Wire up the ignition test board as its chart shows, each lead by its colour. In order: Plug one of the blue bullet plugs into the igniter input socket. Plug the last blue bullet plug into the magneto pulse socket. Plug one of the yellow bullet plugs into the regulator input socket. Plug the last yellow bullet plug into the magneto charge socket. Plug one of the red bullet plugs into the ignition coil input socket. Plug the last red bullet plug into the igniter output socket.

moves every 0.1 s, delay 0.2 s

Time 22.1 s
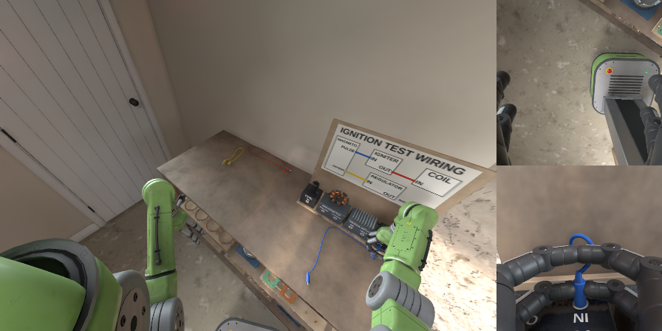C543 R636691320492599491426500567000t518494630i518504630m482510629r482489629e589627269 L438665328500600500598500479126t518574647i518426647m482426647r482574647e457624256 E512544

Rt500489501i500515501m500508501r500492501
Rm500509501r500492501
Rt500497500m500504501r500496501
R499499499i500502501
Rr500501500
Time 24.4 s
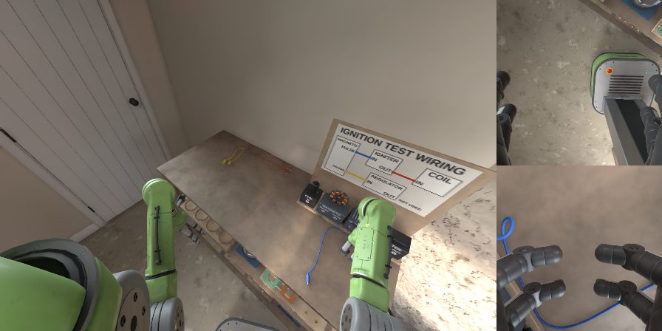C543 R606682315512598486421501438027t518479631i518521631m482521631r482479631e566627254 L438665328500600500598500479126t518574647i518426647m482426647r482574647e457624256 E512544

R468500501499449498500
R468501501499449498500
R469502500500450498500
R470502500500450498500
R470501500501449498500
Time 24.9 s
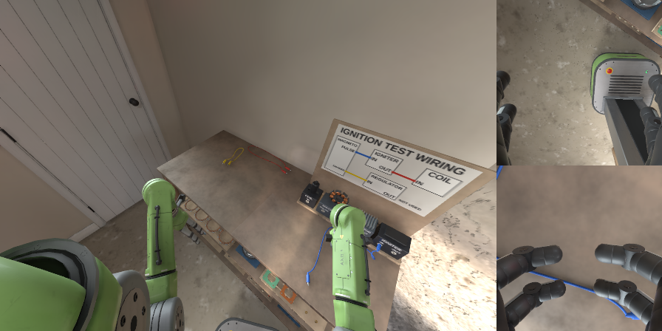C543 R590683317523597500501500400027t518479631i518521631m482521631r482479631e558628242 L438665328500600500598500479126t518574647i518426647m482426647r482574647e457624256 E512544

R471501501501449498500
R471502502502450499500
R471503502502450499500
R472508498502453499500
R474513494502459500500e498497478
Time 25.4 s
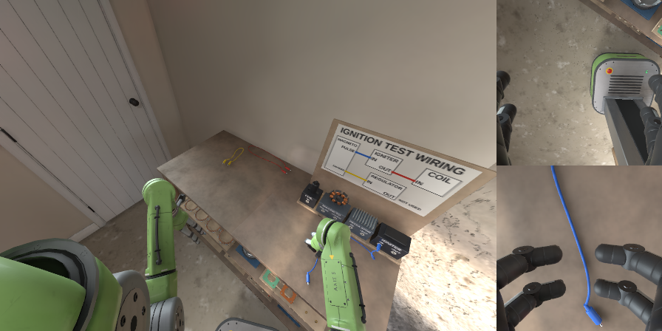C543 R575683319518596520574500433027t518479631i518521631m482521631r482479631e555629231 L439665328500600500598500479126t518574647i518426647m482426647r482574647e457624256 E512544

R482515492502474500500
R491514492501488501500
R497509494
R500503497
R501500499501500500500
